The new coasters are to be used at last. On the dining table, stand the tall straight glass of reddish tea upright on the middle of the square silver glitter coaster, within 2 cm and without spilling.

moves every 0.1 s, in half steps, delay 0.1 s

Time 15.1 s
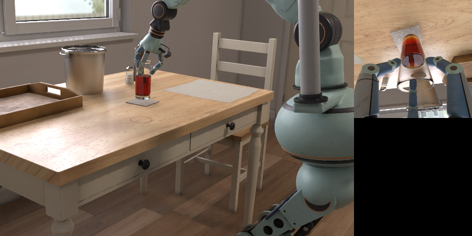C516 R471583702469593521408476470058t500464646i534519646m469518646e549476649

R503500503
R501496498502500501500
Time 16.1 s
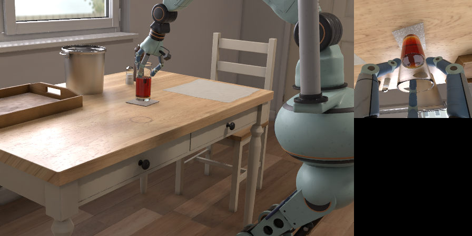C516 R471585704469593522407476471058t500464646i534519646m469518646e548477650

R500508500
R501506498
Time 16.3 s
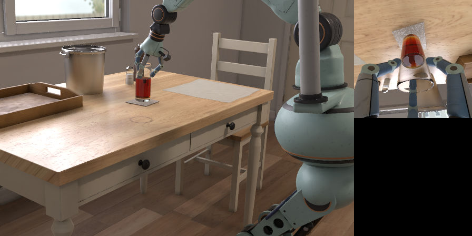C516 R471586704469593522407476471058t500464646i534519646m469518646e548477650

R501504498
R501506498
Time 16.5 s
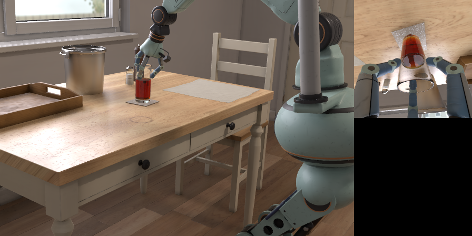C516 R471587704469593522407476471058t500464646i534519646m469518646e548478650

R500496500
hold
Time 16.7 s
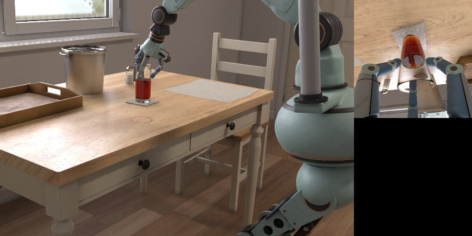C516 R471587704469592522407476471058t500464646i534520646m469518646e548478650

R500498500
hold
